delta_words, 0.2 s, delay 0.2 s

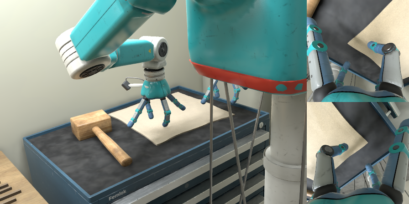R 202 445 1168, 0 100 0, 55 0 -83, 59, tips 0 -36 123, 94 0 110, 0 36 123, -94 0 110. L -23 443 1023, -1 100 0, -54 0 84, 59, tips 0 36 123, 94 0 111, 0 -36 123, -94 0 111. Camera 516, -3 35 93, 100 8 0

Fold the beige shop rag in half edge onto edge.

R left 3 down 18 away 1 close 19t500510497i500500499m500487497r500500499 L right 2 down 18 near 1 ccw 1 close 22t500488498i501500498m500516497r499500498
